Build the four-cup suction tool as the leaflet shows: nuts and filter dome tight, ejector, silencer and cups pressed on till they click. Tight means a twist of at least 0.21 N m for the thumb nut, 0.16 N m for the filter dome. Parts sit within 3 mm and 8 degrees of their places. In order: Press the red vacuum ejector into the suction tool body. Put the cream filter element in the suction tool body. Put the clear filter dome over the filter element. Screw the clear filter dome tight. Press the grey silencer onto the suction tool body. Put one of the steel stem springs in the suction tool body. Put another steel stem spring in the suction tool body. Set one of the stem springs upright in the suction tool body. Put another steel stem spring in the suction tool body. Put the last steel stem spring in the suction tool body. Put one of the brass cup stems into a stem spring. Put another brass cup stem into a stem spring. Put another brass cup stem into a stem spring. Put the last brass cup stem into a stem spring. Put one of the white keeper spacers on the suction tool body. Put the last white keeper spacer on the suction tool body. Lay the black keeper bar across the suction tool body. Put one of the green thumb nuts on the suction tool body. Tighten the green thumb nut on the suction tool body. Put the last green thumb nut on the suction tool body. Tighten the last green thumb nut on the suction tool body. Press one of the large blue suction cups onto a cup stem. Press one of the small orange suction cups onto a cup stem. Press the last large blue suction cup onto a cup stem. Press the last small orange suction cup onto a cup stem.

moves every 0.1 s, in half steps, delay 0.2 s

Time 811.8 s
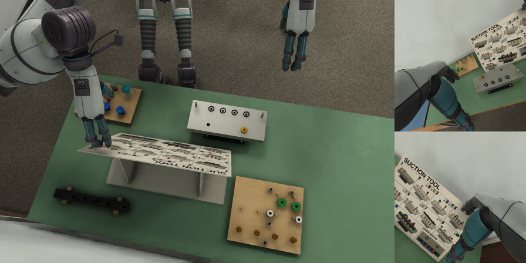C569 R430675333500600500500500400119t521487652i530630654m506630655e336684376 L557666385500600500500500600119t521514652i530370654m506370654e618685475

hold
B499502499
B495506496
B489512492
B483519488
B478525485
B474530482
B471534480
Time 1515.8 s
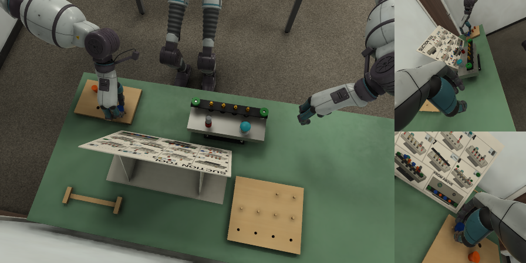C569 R418730367500600500481500402020t521536653i533576654m509576654e323657450 L585705346500600500597500524029t521467653i533418655m509417654e642665454

R511452504i499493498e506470499
R523436506e513462492 Le500506500
R536432507e519462482
R554438506e532460465
R570450505t501513496m499493497e542462451
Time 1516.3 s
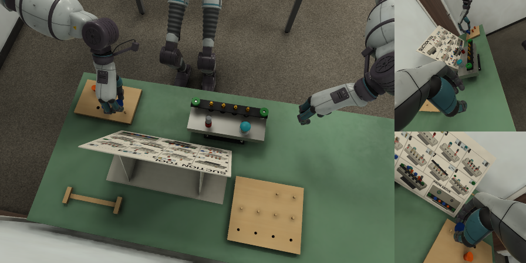C569 R422717368500600500481500402020t521536653i533576654m509576654e325651449 L585705347500600500597500524029t521467653i533418655m509417654e642666454

R580466505e550468442
R584468505e556468441
R584470503i499493498e560466442
R582470503
R580470503
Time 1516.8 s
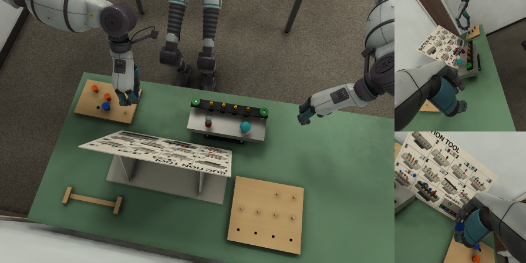C569 R442707370500600500481500402020t521536653i533576654m508576654e338642435 L585705346500600500597500524029t521467653i533418655m509417654e642666454

R580472501
R581476499e568472451
R583480499e572472452
R587484496498498498500e575476453
R586490492e577486453
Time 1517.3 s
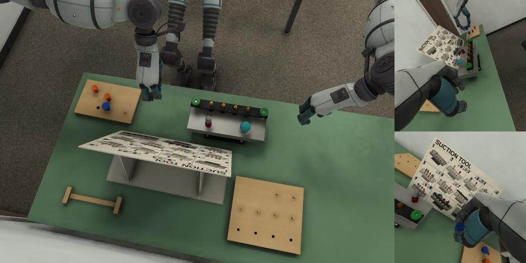C569 R462701370500600500481500402020t521536653i534576655m508576654e354635422 L584705346500600500597500524029t521467653i533418655m509417654e642666454

R585496486e581492452
R586502484e583494454
R586500482500500500500e586494457
R586500484e584496462
R586498484e583496466
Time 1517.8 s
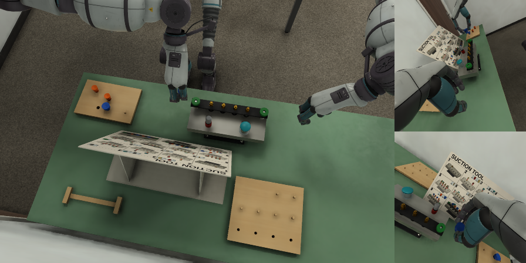C569 R484700366500600500482500402020t521536653i534576655m508576654e375632411 L584705346500600500597500524029t521467653i533418655m509417654e642665454

R585498484e582496470
R585498484e583498474
R585500484e581500477
R585502486e581504479
R585500486e582502481
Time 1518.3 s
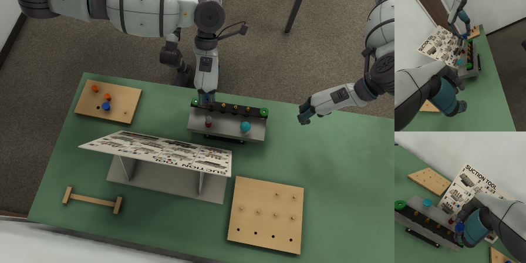C569 R505699362500600500482500402019t521536653i534576655m508576654e396632403 L585705346500600500597500524029t521467653i533418655m509417654e642666454

R583504488e583506484 Le500502502
R583502486
R575506488e570530483
R565502488e558542483 Le501500504
R543506492e540536486
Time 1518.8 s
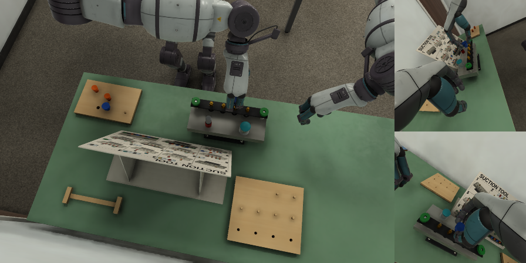C569 R528700359500600500482500402019t521536653i534576655m508576654e416634399 L585705346500600500597500524029t521467653i533418655m509417654e642665454

R525510493
R513510495
R510510498
R508512499
R508512499
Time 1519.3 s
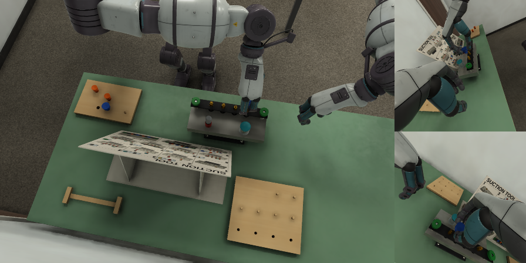C569 R533702357500600500482500402019t521536653i534576655m508576654e423639397 L585705346500600500597500524029t521467653i533418655m509417654e642665454

R506510499t500512498
hold
hold
hold
hold
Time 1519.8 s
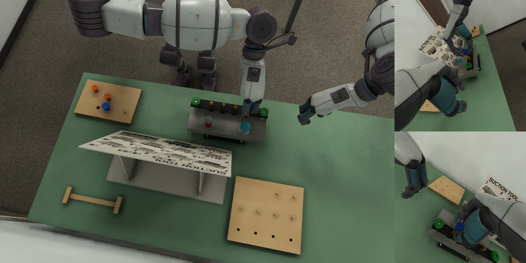C569 R534704357500600500482500402020t521536653i534575654m508576654e424641396 L585705346500600500597500524029t521467653i533418655m509417654e642665454

R500500498502500498500
R500502498503500495500
R500502498505500495500
R500504498505500495500
hold
R500504500504500497500
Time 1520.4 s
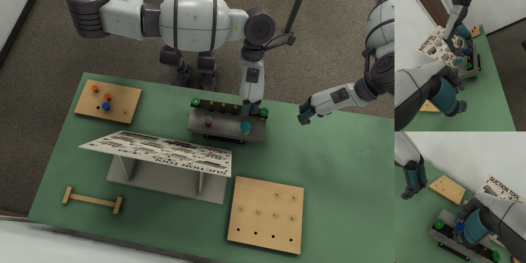C569 R534704357503600502482503402020t521536653i534575654m508576654e422642396 L585705346500600500597500524029t521467653i533418655m509417654e642665454

hold
R500504500
hold
hold
hold
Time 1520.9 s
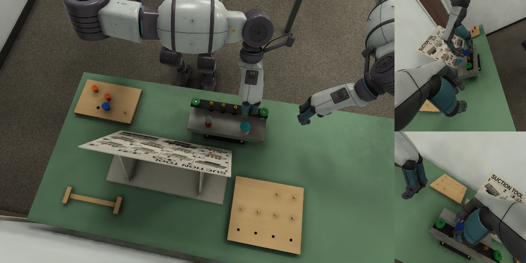C569 R534705357504600504482505402020t521536653i534575654m508576654e422644396 L585705346500600500597500524029t521467653i533418655m509417654e642665454

R500500500t501516495i499492497m500492497
R500502500t502524492i498488496m500489495
R500504500m500488495
Rt502525492i498487496m499487495
R500504498m499487495
hold
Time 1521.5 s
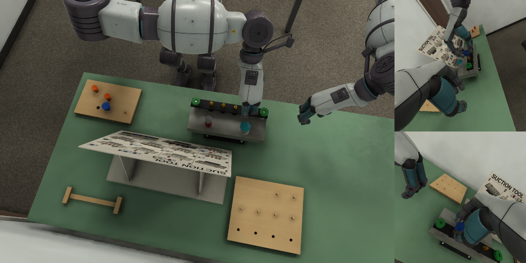C569 R534705357504600504482505402018t521537653i534575654m509576654e422644396 L585705346500600500597500524029t521467653i533418655m509417654e642665454

R500504498
R500504500
hold
R500504500
R500504500
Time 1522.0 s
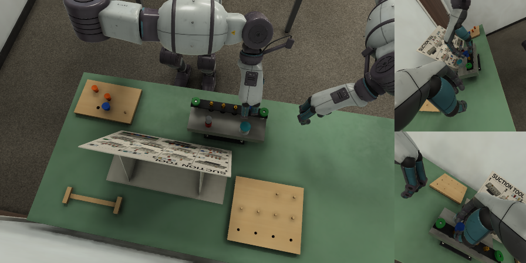C569 R534706357504600504482505402018t521537653i534575654m509575654e422644396 L585705346500600500597500524029t521467653i533418655m509417654e642665454

R500506500
hold
R500504500
hold
hold
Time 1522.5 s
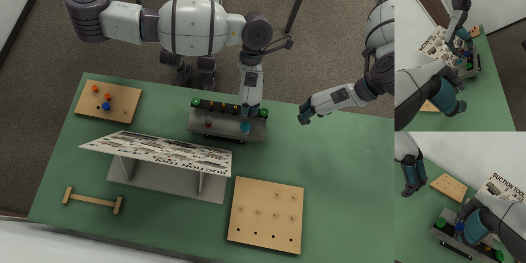C569 R534707357504600504482505402018t521537653i534575654m509575654e422645395 L585705346500600500597500524029t521467653i533418655m509417654e642665454

R500502500
R500504500
hold
hold
Rt504531489i497483494m499484493
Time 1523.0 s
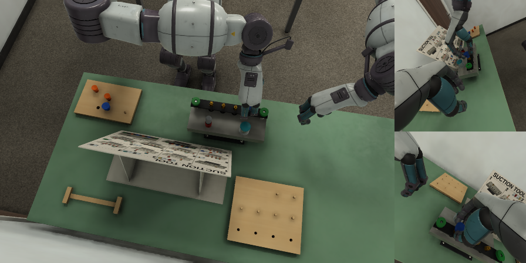C569 R534707357504600504482505402018t521537653i534575654m509575654e422645395 L585705346500600500597500524029t521467653i533418655m509417654e642665454

Rt504533488m499484492
Rt504534488i496482493m499483492
hold
hold
hold
